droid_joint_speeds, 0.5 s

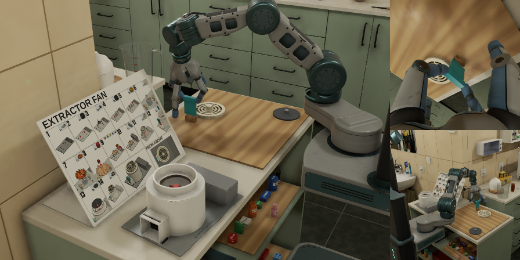R joints 35 -60 41 71 42 69 -13, 635 -9 104, 0 -26 -97, 100 -1 0, 45, tips 0 -32 157, 97 0 156, 0 32 157, -98 0 155. Torso joints 520. Base. Camera -175 1287 797, 46 -75 -47, -86 -51 -1

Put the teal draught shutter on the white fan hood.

[-0.13, 0.13, -0.09, 0.01, 0.16, 0.06, -0.17, 0.81, 0.000, 0.000, 0.000, 0.000, 0.000, 0.000, 0.000, 0.000, 0.000, 0.000, 0.000, 0.000, 0.000, 0.000, 0.000, 0.000]
